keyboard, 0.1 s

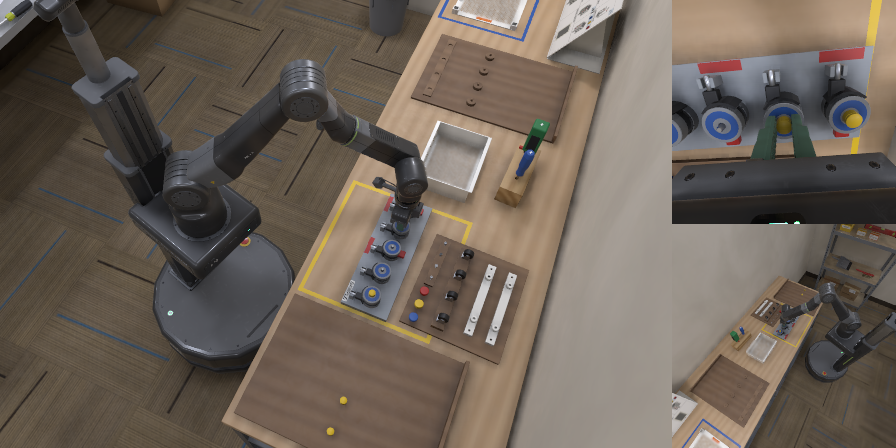R 194 1340 786, 0 100 0, 40 0 92, 17. Base. Camera 2189, 0 86 50, 100 0 0

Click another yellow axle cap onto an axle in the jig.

> f1 x10
